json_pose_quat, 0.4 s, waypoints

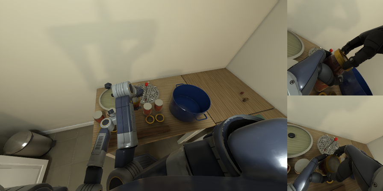R 471 -43 246, 0 1 -100, 84 -55 -1, 63, tips 16 8 124, 24 86 126, 6 87 126, -10 43 56, -22 42 51. L 471 -65 188, 0 -100 -7, -100 0 0, 54, tips 15 -9 124, 21 -81 125, 4 -75 126, -12 -80 122, -27 -86 109. Base. Camera 106 -16 744, 60 -14 -79, -23 -97 0
{"right": {"position": [0.471, -0.043, 0.246], "rotation": [0.005, -0.880, -0.474, 0.000], "gripper": 0.063, "thumb": [0.016, 0.008, 0.124], "index": [0.024, 0.086, 0.126], "middle": [0.006, 0.087, 0.126], "ring": [-0.010, 0.043, 0.056], "little": [-0.022, 0.042, 0.051]}, "left": {"position": [0.471, -0.065, 0.188], "rotation": [0.483, 0.516, -0.517, 0.483], "gripper": 0.054, "thumb": [0.015, -0.009, 0.124], "index": [0.021, -0.081, 0.125], "middle": [0.004, -0.075, 0.126], "ring": [-0.012, -0.080, 0.122], "little": [-0.027, -0.086, 0.109]}, "base": [0.000, 0.000, 0.000]}

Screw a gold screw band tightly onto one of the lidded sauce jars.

{"right": {"position": [0.473, -0.044, 0.248], "rotation": [-0.001, -0.934, -0.357, 0.000], "gripper": 0.048, "thumb": [0.019, 0.045, 0.117], "index": [0.022, 0.069, 0.124], "middle": [0.006, 0.069, 0.122], "ring": [-0.011, 0.043, 0.056]}, "left": {"position": [0.471, -0.064, 0.188], "rotation": [0.483, 0.517, -0.516, 0.483], "gripper": 0.033, "thumb": [0.015, -0.023, 0.123], "index": [0.021, -0.073, 0.124], "middle": [0.004, -0.070, 0.124], "ring": [-0.012, -0.078, 0.122], "little": [-0.027, -0.084, 0.110]}}
